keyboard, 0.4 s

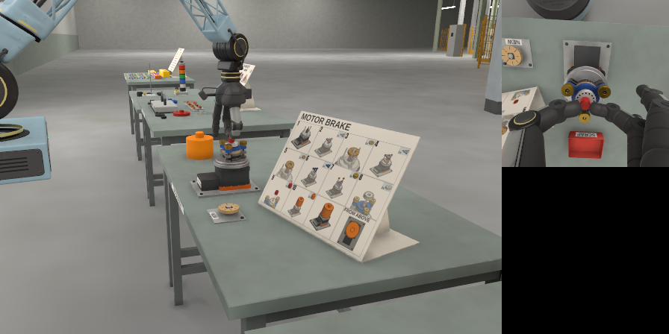R -61 304 1377, 0 100 0, -30 0 95, 11, tips 0 -18 159, 30 97 175, 0 16 161, -30 99 175. Base. Camera 472, 0 28 96, 100 0 0

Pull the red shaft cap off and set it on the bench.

> r8 w1 x11
